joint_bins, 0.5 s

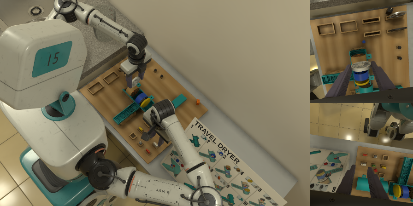R joints 108 62 -91 136 -74 94 -105, 304 -224 157, 0 0 -100, 1 100 0, 34. L joints 103 20 -98 96 102 -86 -15, 435 44 123, -1 1 -100, 100 -1 -1, 57. Torso joints 363. Base. Camera -56 -466 1279, 37 29 -89, 72 -69 7

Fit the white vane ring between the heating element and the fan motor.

129 128 129 128 129 129 128 69 113 115 117 127 114 144 139 94 126 128 128 128
